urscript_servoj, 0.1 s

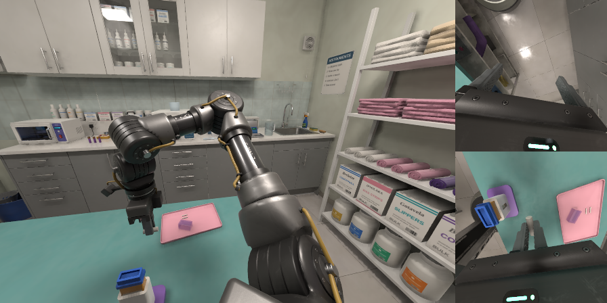R joints 135 40 -120 122 -74 28 -54, 445 -292 194, 1 -1 -100, 65 -76 1, 12. L joints -20 139 23 106 -68 41 134, 445 442 263, 0 0 -100, 0 100 0, 110. Torso joints 620. Base. Head -64 20. Camera 90 -84 557, 41 -85 -34, -90 -44 0
servoj([2.3600, 0.7039, -2.0939, 2.1216, -1.2934, 0.4938, -0.9425]) # right
rq_move(228) # right
servoj([-0.3507, 2.4331, 0.4029, 1.8575, -1.1940, 0.7230, 2.3355]) # left
rq_move(0) # left
set_torso([0.620])
set_base([0.000, 0.000, 0.0000])
set_head([-1.1204, 0.3495])

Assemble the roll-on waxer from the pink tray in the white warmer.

servoj([2.3466, 0.6418, -2.0388, 2.1884, -1.2410, 0.5018, -0.7696]) # right
rq_move(255) # right
servoj([-0.3515, 2.4309, 0.4032, 1.8602, -1.1925, 0.7201, 2.3377]) # left
set_torso([0.622])
set_head([-1.1177, 0.3496])
